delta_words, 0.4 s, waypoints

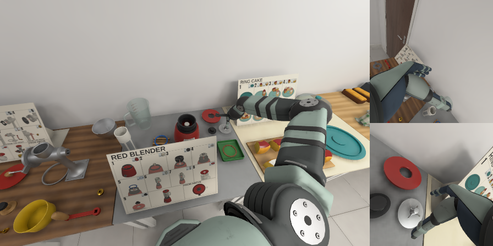R 266 625 564, 0 100 1, 31 -1 95, 81, tips 11 -15 101, 18 85 106, 3 96 105, -8 35 49. L -440 16 181, 41 33 85, 90 -32 -31, 81, tips 13 10 103, 18 -89 104, 3 -89 105, -11 -90 102. Base. Head -28 49. Camera 709, 0 75 66, 100 0 0

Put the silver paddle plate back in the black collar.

R down 5 tipaway 0 close 5t502511503i502495499m502487500r500499507 L right 0 tipaway 0 B500500500 E500500
